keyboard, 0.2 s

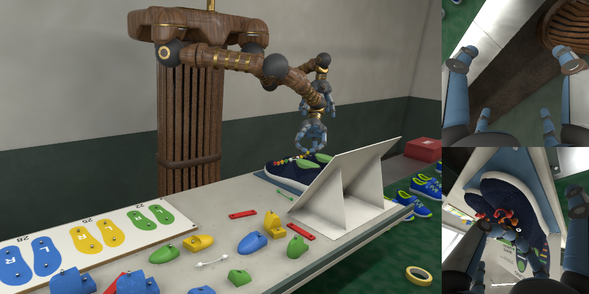R 420 453 1389, -27 68 -68, 84 -18 -51, 5, tips 0 -12 163, 129 0 170, 1 13 163, -128 0 170. L 560 337 1800, 0 100 0, -79 0 -62, 195, tips 0 110 179, 110 0 179, 0 -110 179, -110 0 179. Base. Camera 557, 1 31 95, 100 -4 0

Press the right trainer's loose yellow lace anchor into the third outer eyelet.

R> f2 x5 index 2 0 0
